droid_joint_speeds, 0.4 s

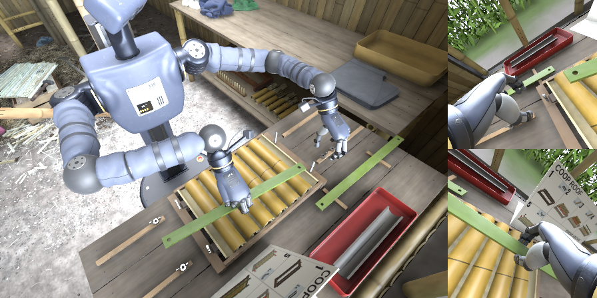R joints 95 7 -92 85 59 -85 84, 583 66 905, -1 -1 -100, 100 -6 -1, 25, tips 15 27 124, 23 67 125, 7 66 125, -10 42 56, -22 42 51. L joints 54 66 -40 92 68 -70 25, 594 419 898, 1 -13 -99, -100 -8 0, 50, tips 15 -14 124, 24 -79 125, 6 -79 125, -10 -40 66, -21 -40 59. Torso joints 576. Base. Camera 840 -104 1552, -55 29 -79, 54 84 -7

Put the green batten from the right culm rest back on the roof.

[-0.09, -0.52, 0.01, -0.78, -0.01, 0.32, -0.45, 0.90, 0.000, 0.000, 0.000, 0.000, 0.000, 0.000, 0.000, 0.000, 0.000, 0.000, 0.000, 0.000, 0.000, 0.000, 0.000, 0.01, 0.00, 0.00, 0.00, 0.00, -0.01, 0.00, 0.48, 0.000, 0.000, 0.000, 0.000, 0.000, 0.000, 0.000, 0.000, 0.000, 0.000, 0.000, 0.000, 0.000, 0.000, 0.000, -0.004, 0.000, 0.000, 0.000]
